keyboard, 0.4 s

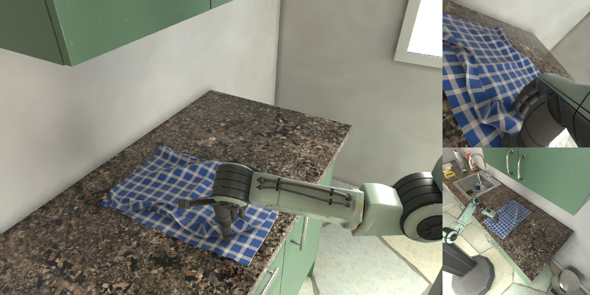R -4 660 616, 2 100 -2, 3 2 100, 53, tips 19 20 149, 27 92 150, 5 92 150, -16 92 145. Camera 681, -2 57 82, 100 3 0

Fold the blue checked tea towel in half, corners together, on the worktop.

> r1 s4 x13 thumb 0 5 0 index 0 -6 0 middle 0 -6 0 ring 0 -6 0
